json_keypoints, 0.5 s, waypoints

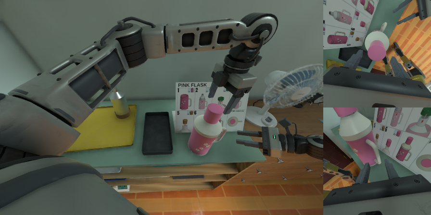R 511 -148 140, 6 87 -48, 100 -7 0, 42. L 469 -2 320, 0 0 -100, -74 -67 0, 80. Base. Head 28 43. Camera 113 39 567, 65 34 -68, 47 -88 0
{"right": {"points": [503.4, -252.5, 197.3, 480.0, -145.3, 139.7, 542.1, -149.8, 139.6]}, "left": {"points": [468.3, -2.9, 439.6, 431.6, -36.0, 319.4, 505.5, 31.4, 319.9]}, "base": [0.0, 0.0, 0.000], "head": [0.490, 0.749]}

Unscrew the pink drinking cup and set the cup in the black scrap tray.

{"right": {"points": [511.1, -182.4, 158.1, 488.1, -75.3, 100.1, 550.2, -80.0, 100.1]}, "left": {"points": [466.8, -3.5, 377.0, 430.1, -36.7, 256.7, 504.0, 30.8, 257.2]}, "base": [-0.1, 0.0, 0.000], "head": [0.488, 0.749]}
